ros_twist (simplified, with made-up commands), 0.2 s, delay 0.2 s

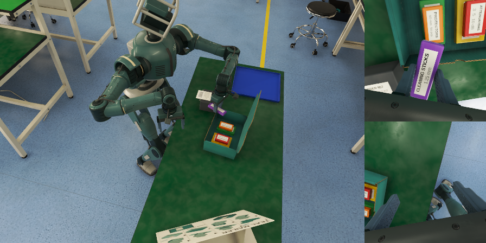R 406 -278 210, 8 0 -100, -64 -77 -6, 100. L 463 51 133, 0 0 -100, 0 -100 0, 35. Base. Camera 962 -892 1215, -41 51 -76, 76 65 3

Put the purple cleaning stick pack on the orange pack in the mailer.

right_twist: {linear: {x: 0.000, y: 0.000, z: 0.000}, angular: {x: 0.00, y: 0.00, z: 0.00}}
right_gripper: {position: 0.100}
left_twist: {linear: {x: 0.000, y: 0.000, z: 0.000}, angular: {x: 0.00, y: 0.00, z: 0.00}}
left_gripper: {position: 0.029}
cmd_vel: {linear: {x: 0.020, y: -0.016}, angular: {z: 0.04}}
